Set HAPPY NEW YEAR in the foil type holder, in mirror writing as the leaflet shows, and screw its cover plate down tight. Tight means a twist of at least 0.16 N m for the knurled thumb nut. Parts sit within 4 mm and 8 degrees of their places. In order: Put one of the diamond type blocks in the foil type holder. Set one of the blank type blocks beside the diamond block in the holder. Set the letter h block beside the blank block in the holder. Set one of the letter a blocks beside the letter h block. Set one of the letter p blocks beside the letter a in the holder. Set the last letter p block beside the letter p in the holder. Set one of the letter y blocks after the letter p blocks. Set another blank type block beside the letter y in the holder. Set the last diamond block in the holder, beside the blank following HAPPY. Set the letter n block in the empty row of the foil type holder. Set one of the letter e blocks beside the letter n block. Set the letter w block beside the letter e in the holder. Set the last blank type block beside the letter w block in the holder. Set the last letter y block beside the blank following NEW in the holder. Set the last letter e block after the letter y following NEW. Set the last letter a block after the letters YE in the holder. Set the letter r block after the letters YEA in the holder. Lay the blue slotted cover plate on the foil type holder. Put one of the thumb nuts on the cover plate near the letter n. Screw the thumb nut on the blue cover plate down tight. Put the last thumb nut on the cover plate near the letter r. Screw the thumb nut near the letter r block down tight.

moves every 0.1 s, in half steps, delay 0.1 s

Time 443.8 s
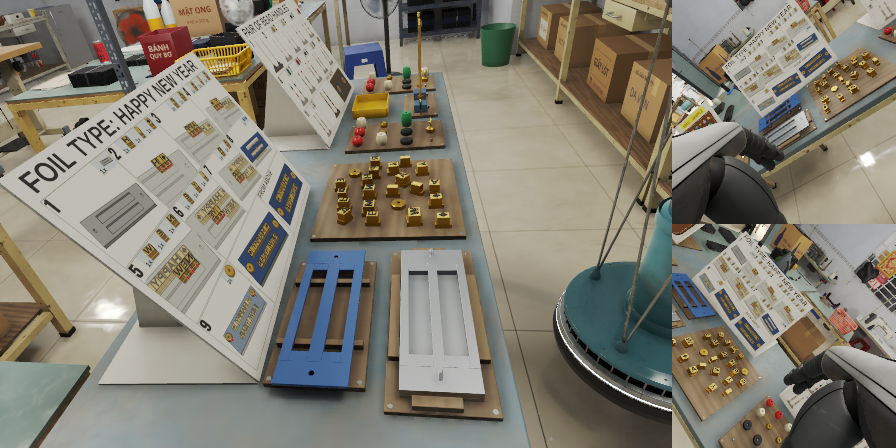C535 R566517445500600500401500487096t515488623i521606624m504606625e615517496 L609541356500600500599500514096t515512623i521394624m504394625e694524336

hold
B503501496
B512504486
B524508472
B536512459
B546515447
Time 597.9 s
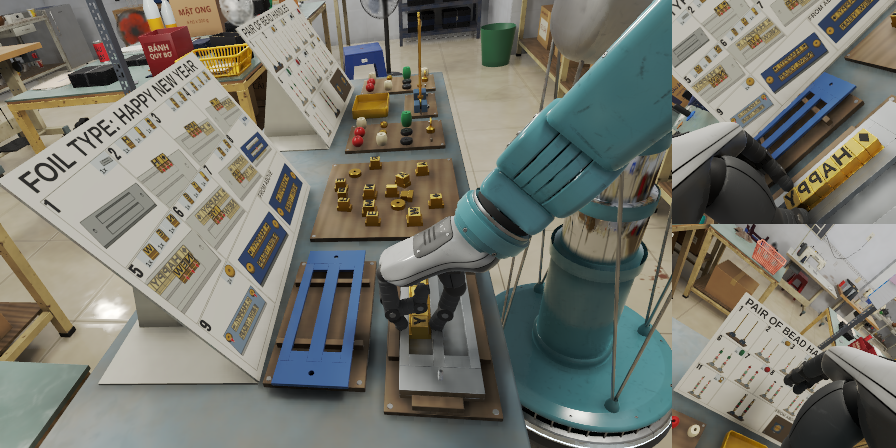C535 R521517487500600500407500537096t515488623i521606624m504606625e588518508 L515590327499600501599501490011t515472624i515434626m507457569e569481300

Lm500500502
Lm499500502
L500498500m499500502
L499494502m500500502
L499490502m500500502
L500488500m500500502
L500482497
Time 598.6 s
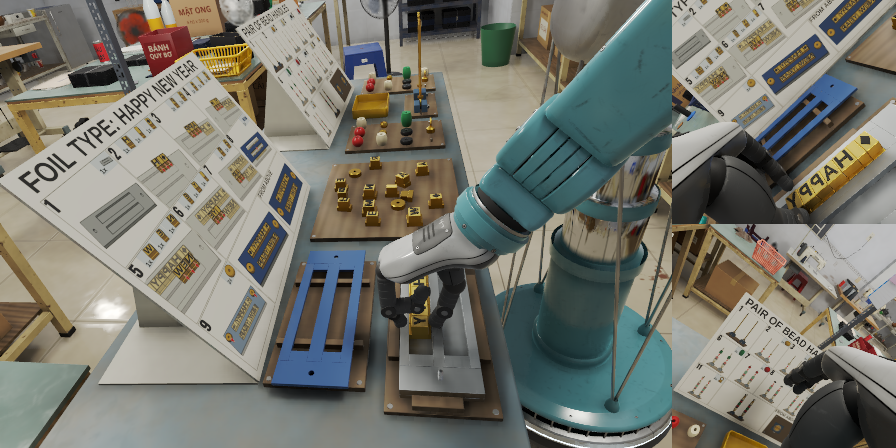C535 R521517487500600500407500537096t515488623i521606624m504606625e588518508 L515588327499600501599501490011t515472624i515434626m506457573e568478300

L500478497
L499478504
L501480508
L502484517500498500500t500503500i500498499
L503490530
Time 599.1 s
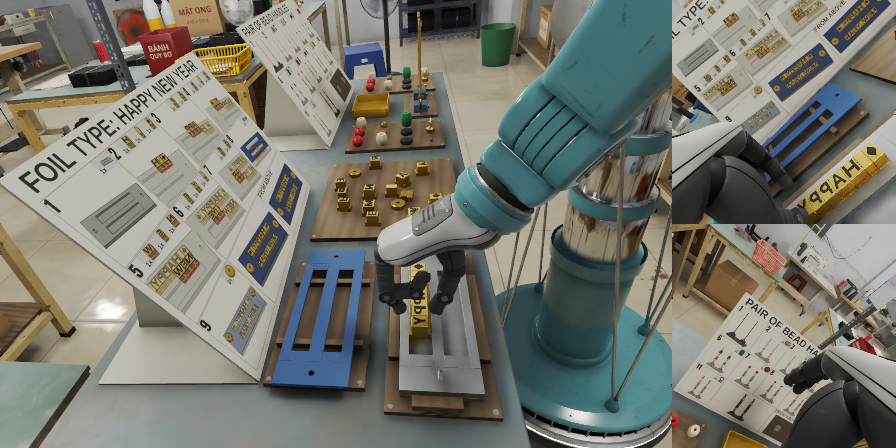C535 R521517487500600500407500537096t515488623i521606624m504606625e588518508 L515583328499600501599501490011t515472624i515434626m506457574e560470301

L503496542500496500500t500502500i500498500
L506500552
L506500552500498500500e517532500
L503500542500498500500e499520504
L501500536e487512508
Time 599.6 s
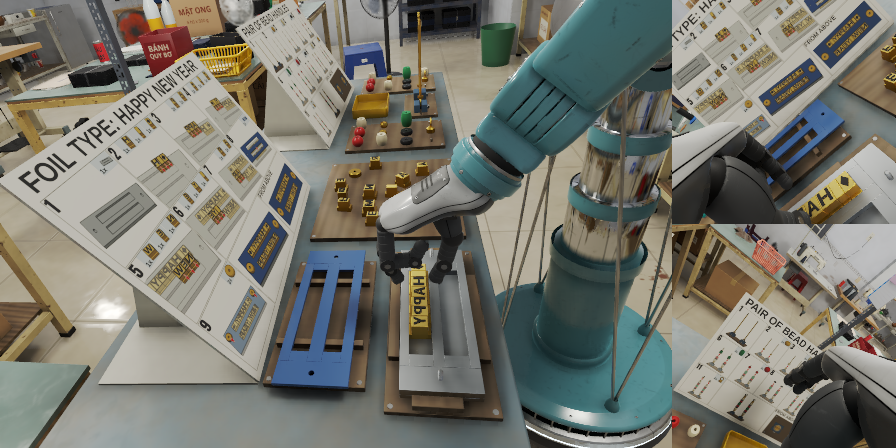C535 R521517487500600500407500537096t515488623i521606624m504606625e588517508 L516582340499600500600501493015t515474624i516432626m506457574e564477301

L502502531500498500500e477506510
L501500526e473500510
L503500522e474500511
L504500518501498498500e476498509
L501498518e477498510
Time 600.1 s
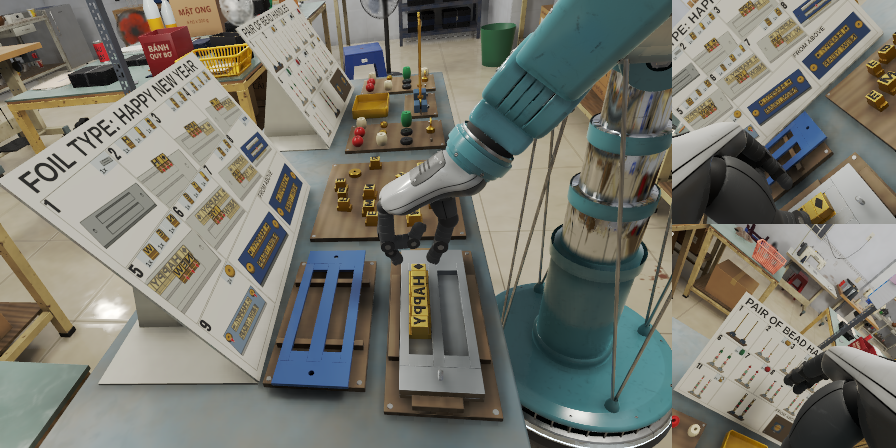C535 R521517487500600500407500537096t515488623i521606624m504606625e588517508 L517583347499600500600501494015t515474624i516432626m506457574e559478303

L506502519e476500512
L503500520e472498514
L503502520500498500500e467498518
L505504524501498498500e460498523
L503502522e451492528
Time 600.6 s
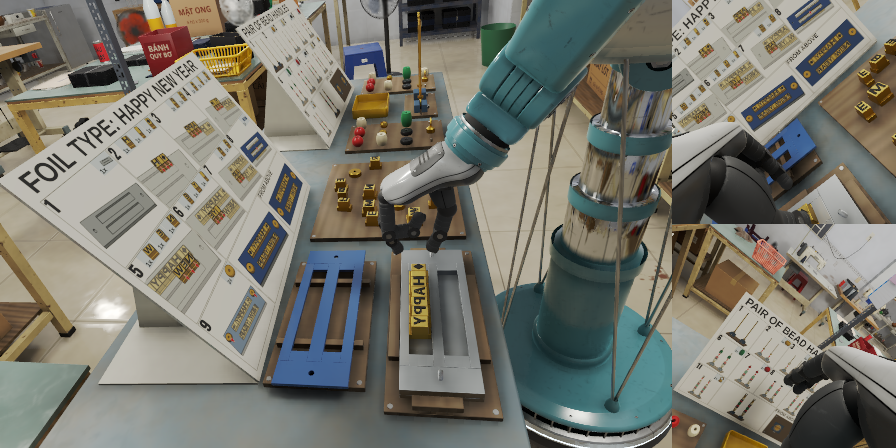C535 R521517487500600500407500537096t515488623i521606624m504606625e588517508 L517583352499600501600501496015t515474624i516432626m506457574e552477307

L498498513497500500500e452486527
L496494505e466486522
L501496506e474490518
Le482496514
L500500503
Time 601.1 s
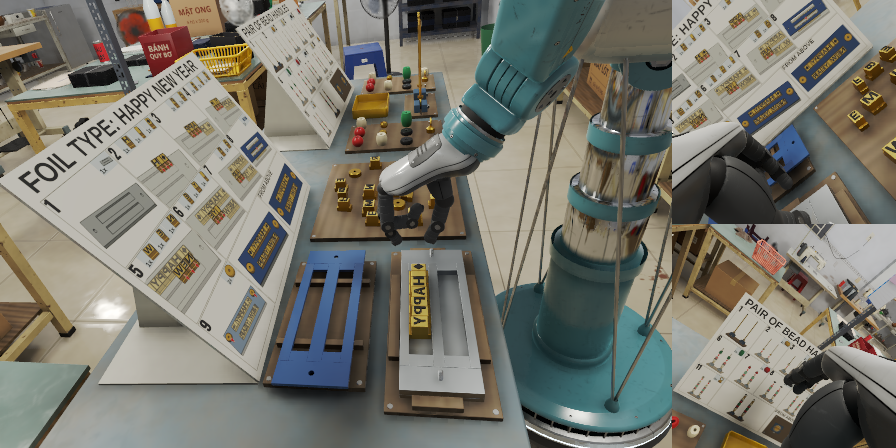C535 R521517487500600500407500537096t515488623i521606624m504606625e588518508 L518582356499600501600501496015t515474624i516432626m506457574e541475313

hold
hold
hold
L500500500500502500500
L500498500500508500500
